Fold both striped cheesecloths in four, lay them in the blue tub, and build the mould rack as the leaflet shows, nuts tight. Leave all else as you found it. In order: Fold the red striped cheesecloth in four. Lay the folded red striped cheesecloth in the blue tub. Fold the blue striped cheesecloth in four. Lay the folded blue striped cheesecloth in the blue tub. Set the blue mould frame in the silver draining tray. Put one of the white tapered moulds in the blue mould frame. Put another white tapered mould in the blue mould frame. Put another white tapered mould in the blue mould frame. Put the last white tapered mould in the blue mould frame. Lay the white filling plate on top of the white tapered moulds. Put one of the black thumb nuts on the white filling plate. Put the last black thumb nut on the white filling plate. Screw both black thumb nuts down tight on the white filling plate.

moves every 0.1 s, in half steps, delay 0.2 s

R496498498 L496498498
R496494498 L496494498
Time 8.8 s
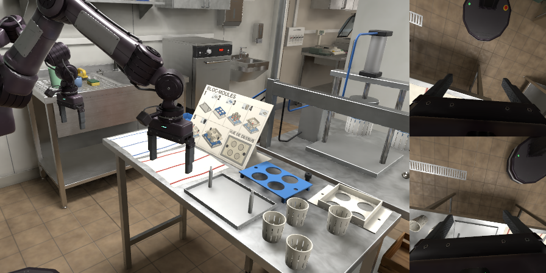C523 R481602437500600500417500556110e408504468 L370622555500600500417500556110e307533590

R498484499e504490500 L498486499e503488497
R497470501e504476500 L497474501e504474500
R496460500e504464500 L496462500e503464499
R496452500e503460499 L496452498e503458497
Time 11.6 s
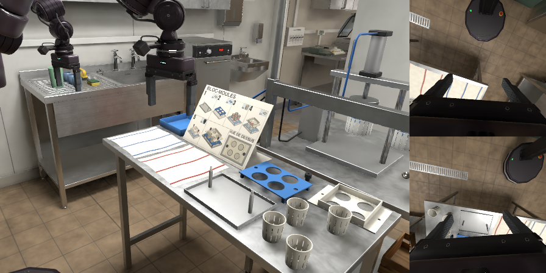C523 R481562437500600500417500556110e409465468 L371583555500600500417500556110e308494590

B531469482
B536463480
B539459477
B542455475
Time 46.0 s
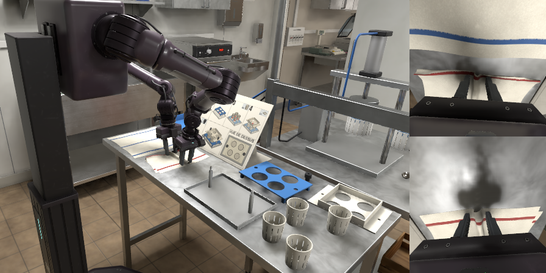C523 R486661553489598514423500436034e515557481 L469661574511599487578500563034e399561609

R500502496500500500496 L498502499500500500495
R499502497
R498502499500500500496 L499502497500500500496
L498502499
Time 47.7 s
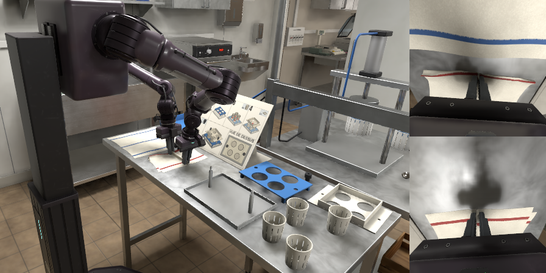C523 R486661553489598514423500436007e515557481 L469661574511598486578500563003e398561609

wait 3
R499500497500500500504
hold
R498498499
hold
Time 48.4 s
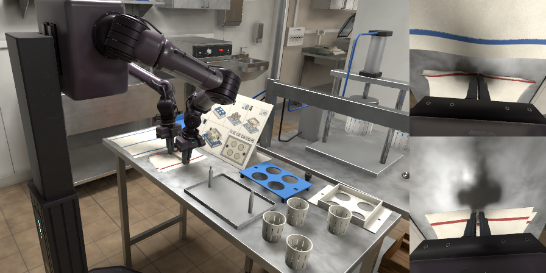C523 R486661553488598514423500436007e515557481 L469661574511598487578500563002e398561609

R500498500
hold
R499500497501500498495
R500500496501500498495
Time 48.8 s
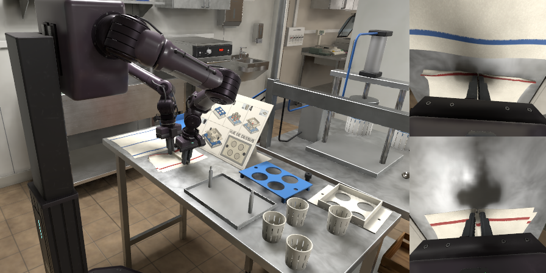C523 R486661553489598514423500436011e515557481 L469661574511599487578500563002e398561609

R500500496500500500495
R498498499
hold
R499498497
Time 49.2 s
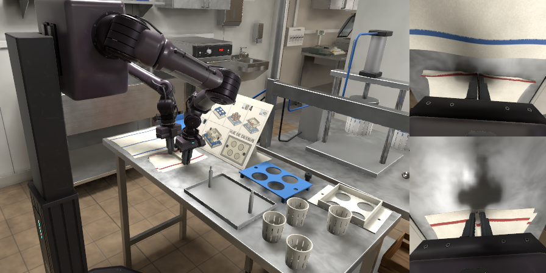C523 R486661553489598514423500436011e515557481 L469661574511599487578500563002e398561609

hold
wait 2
R498500499500500500504
hold
hold
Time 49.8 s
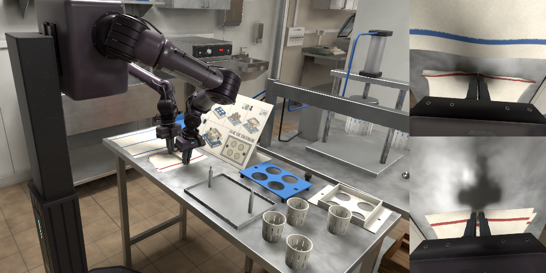C523 R486661553489598514423500436007e515557481 L469661574511599487578500563002e398561609

hold
hold
hold
R499498497500500500495
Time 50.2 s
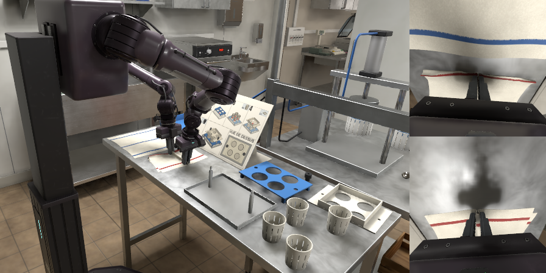C523 R486661553489598514423500436011e515557481 L469661574511599487578500563002e398561609

R502500496500500500495
R501500498500500500495
R498498499
hold
R499500497
hold
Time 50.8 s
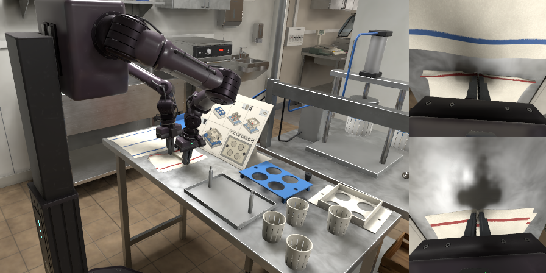C523 R486661553489598513423500436007e515557481 L469661574511599487578500563002e398561609

hold
R501500498500500500504
hold
R498498499
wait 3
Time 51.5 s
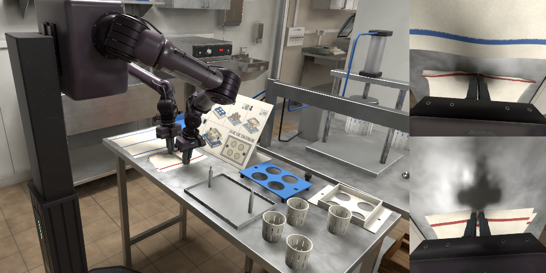C523 R486661553489598513423500436008e515557481 L469661574511598487578500563002e398561609

R498500499500500500495
R499500497500500500495
R500500496500500500495
hold
R499498497
hold
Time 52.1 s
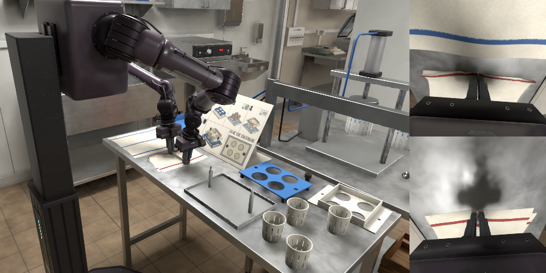C523 R486661553489598513423500436006e515557481 L469661574511598486578500563002e398561609

R501500498
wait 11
R499500497501500498510
hold
hold
hold
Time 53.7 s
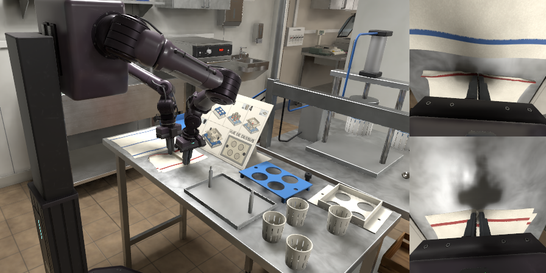C523 R487661553489598514423500436006e515557480 L469661574511598486578500563002e398561609

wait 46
R499500497500500500492
R499500497500500500492
R499500497500500500492
hold
hold
hold
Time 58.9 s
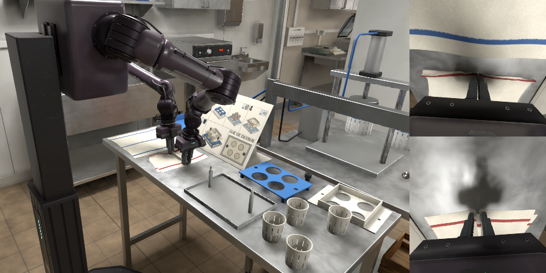C523 R487661553489598514423500436016e515557480 L469661574511598486578500563002e398561609

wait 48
R498500499500500500518
hold
R498498499
hold
hold
hold
hold
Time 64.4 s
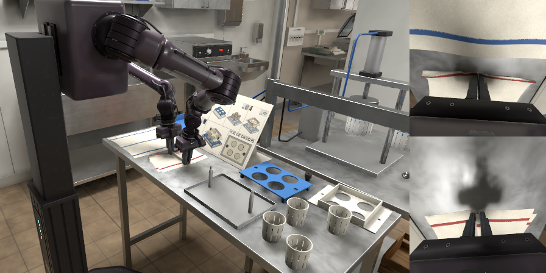C523 R487661553489598514423500436018e515557480 L469661574511599487578500563002e398561609

R498500499
hold
R502500496
R502500496500500500490
R498498499500500500490
R498500499500500500490
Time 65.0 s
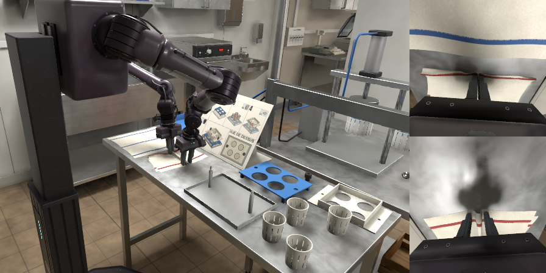C523 R487661553489598514423500436026e515557480 L469661574511598487578500563002e398561609

R499500497
hold
R498500499
hold
R498498499500500500490
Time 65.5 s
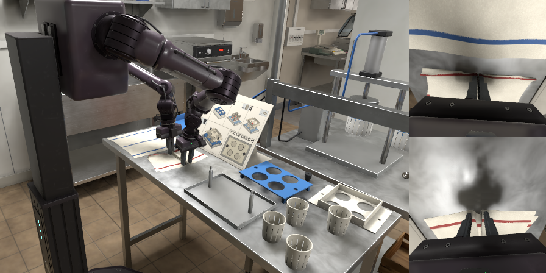C523 R487661553489598514423500436026e515557480 L469661574511598487578500563002e398561609

R498498499500500500492
R498500499500500500494
hold
hold
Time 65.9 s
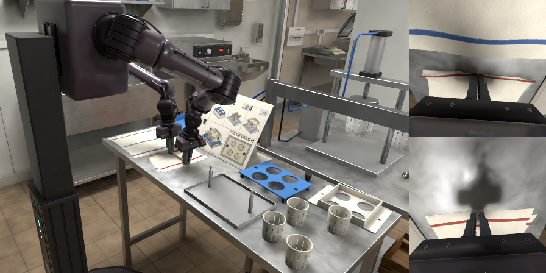C523 R487661553489598513423500436007e515557480 L469661574511599487578500563002e398561609

hold
R498498499500500500518
R498496499
hold
R497498497
R494498493
R492500492
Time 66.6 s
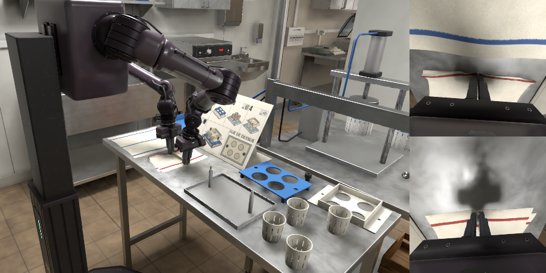C523 R486660553489598513423500436008e515557480 L469661574511599487578500563002e398561609

R495504496
R499506497
hold
R499504497500500500494 L498500499
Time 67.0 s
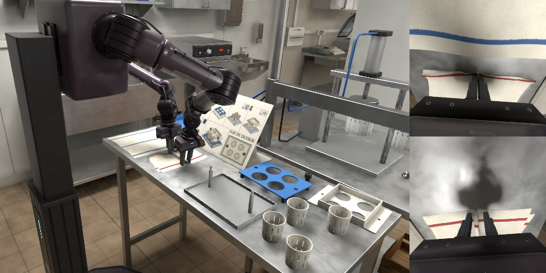C523 R486661552489598513423500436025e515558480 L469661574511599487578500563002e398561609

hold
R498504499500500500490
R499504497
R500504496500500500493
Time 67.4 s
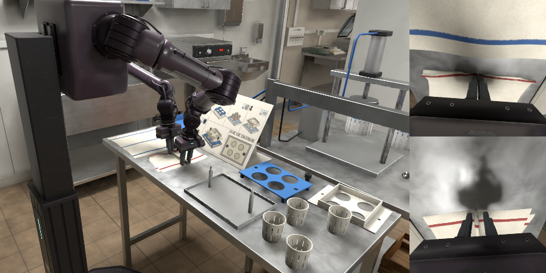C523 R486661552489598514423500436016e515558480 L469661574511599487578500563002e398561609

R499504497500500500493
R498504499500500500495
R499502497
hold
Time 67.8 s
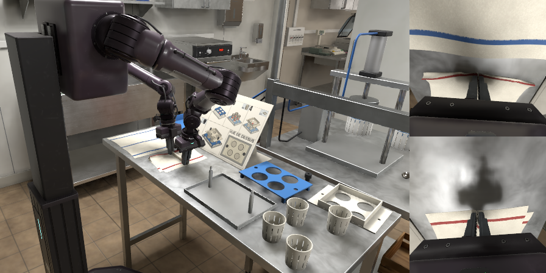C523 R486661552489598514423500436003e515558480 L469661574511598487578500563002e398561609

R500500496
hold
hold
R499482497 L498480499
R499462497e509480499 L499460497
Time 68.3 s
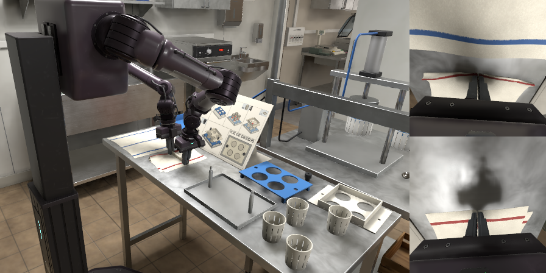C523 R486661552489598514423500436003e515558480 L469661574511598486578500563002e398561609

R499438497e514470497 L499438497
R497424497e518464494 L498422499
R497416497 L498414499500498500500
R498414499 L498414499e502462516
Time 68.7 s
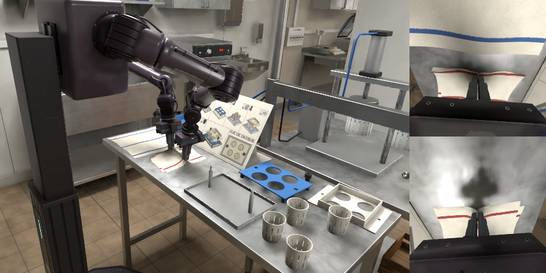C523 R486653552489598514423500436003e517554478 L469653574511598487578500563002e397558611

R498412499498502499500 L498414499e507456516
R500412500 L500412500e512442518
R500416500 L498416499e515432517
R499424497e509454504 L499422497e514428514
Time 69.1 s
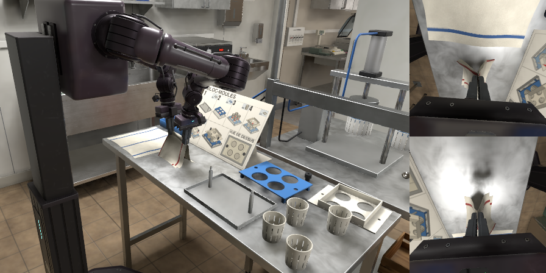C523 R485634552489598514422500437003e521545477 L469634574512598487577500564002e396549615

R499440497e508448506 L497438497e511438509
R498458499e506456507 L497458497e508454506
R496478498e502476505 L496478498e506476502
Re500492504
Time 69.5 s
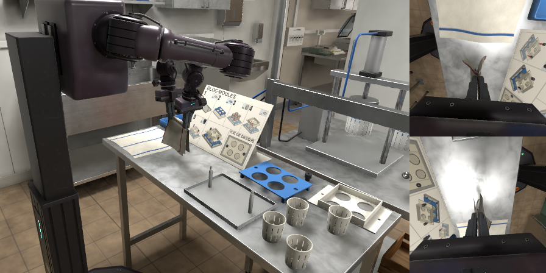C523 R486618552489599514422500437003e523536477 L469617574511598487577500564002e398534618

hold
hold
hold
hold
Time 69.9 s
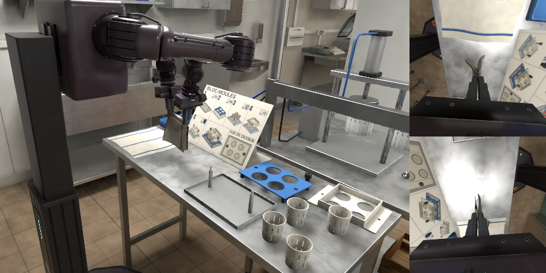C523 R486615552489599513422500437003e523532478 L469615574511598487577500564002e398531619

hold
hold
hold
hold
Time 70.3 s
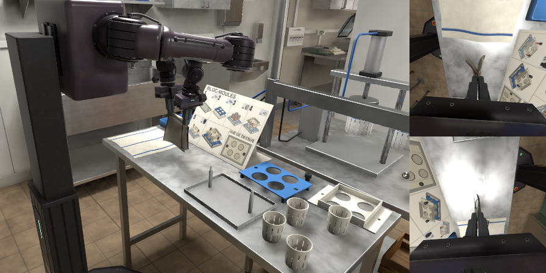C523 R485615552489599513422500437003e523532478 L469615574511598487577500564002e398531619

hold
hold
hold
hold
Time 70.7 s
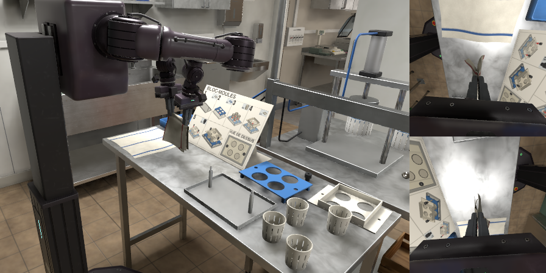C523 R486615552489599513422500437003e523532478 L469615574511598487577500564002e398531619

hold
hold
hold
hold
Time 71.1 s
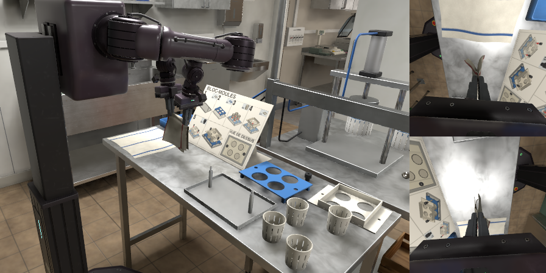C523 R486615552489599513422500437003e523532478 L469615574511598487577500564002e398532619

hold
B501506500
B501515500
B502525500
B502534500
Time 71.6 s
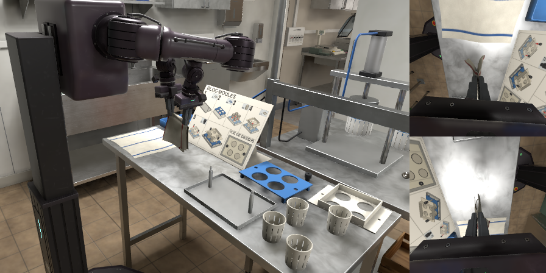C523 R485615553489598514422500437003e523532478 L468614575511599487577500564002e398532619

B503543500
B504549499
B504554499
B504557500
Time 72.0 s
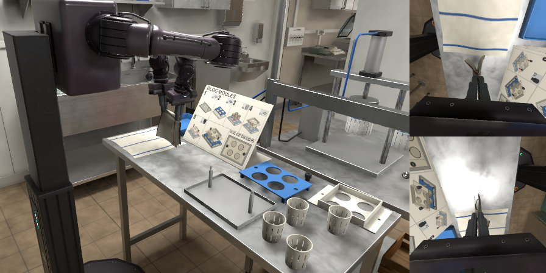C523 R475615566489598513422500437003e514532490 L458615589511598487577500564002e389531631

B505559500
B505558500
B504557499
B504553499
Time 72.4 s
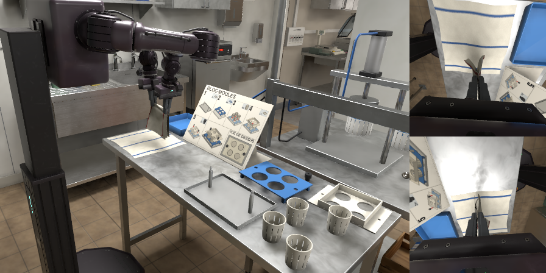C523 R460615587489599513422500437003e500532510 L443615609511598487577500564002e375532651

B504549500
B503542500
B502534500
B502525500
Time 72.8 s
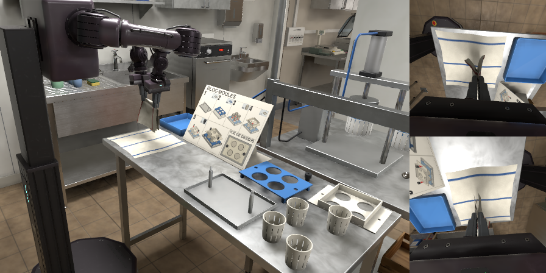C523 R446615606489599513422500437003e486532529 L430615628511598486577500564002e361531671

L503498493 B501516500
hold
hold
hold
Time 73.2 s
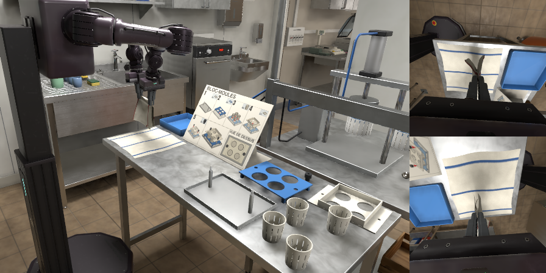C523 R441615614489599513422500437003e479532538 L424615636511598486577500563002e355532680

hold
hold
hold
hold
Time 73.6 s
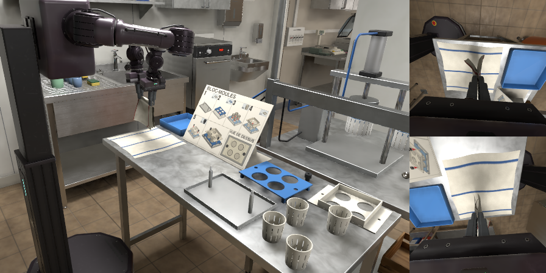C523 R441615612489598514422500437003e479532538 L425615635511599487577500563002e354531680

hold
hold
hold
hold
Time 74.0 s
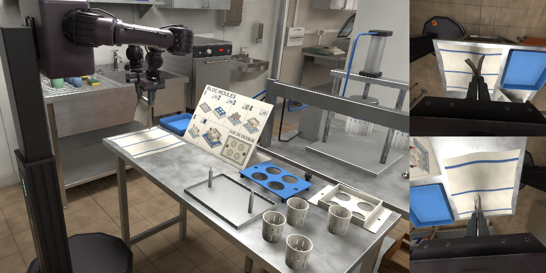C523 R441615613489599513422500437003e479532539 L424615636511598486577500563002e354532680

hold
R515498511502502496500 L516498513502502496500
R535498525504504491500 L538498529504504491500
R554498542505504487500 L560500544506506485500
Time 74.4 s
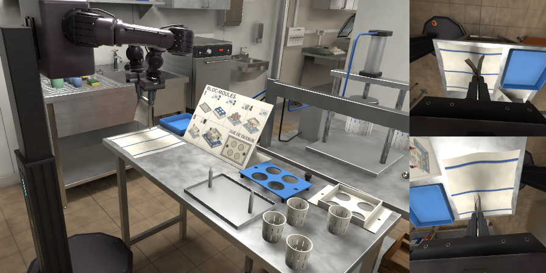C523 R441615613490599514422500437003e479532539 L425615636511598487577500563002e354532680

R568498554507504483500 L575500555509506482500
R577496560510506480500 L583498560510506480500
R579496561511508479500 L586498564511508479500e523496492
R579494561511508479500 L584498563509508478500e525496491
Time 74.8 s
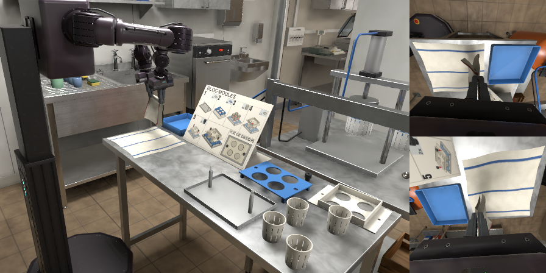C523 R455615624500598518421511440003e478531542 L439615646521597491579488560002e357532679

R579494561511508479500 L584496563509506478500
R579496561511506479500e487490538 L584496565511508479500
R579496561510506480500 L584496565511508479500
R577498560508508480500 L581498561508506480500
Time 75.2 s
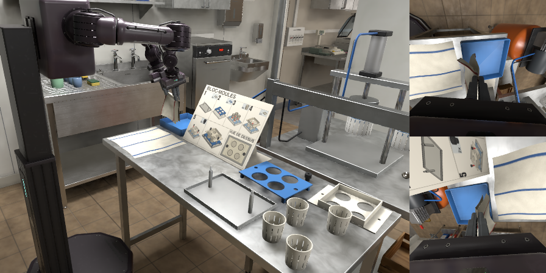C523 R473615637516596525420528446003e476530549 L459615661536593496580472554002e362531678

R574502557508508482500 L576502557508506482500
R567506554506506485500 L570506555507506483500
R561508551505506487500 L565510553505506487500
R554516546505506489500 L556518547505506489500
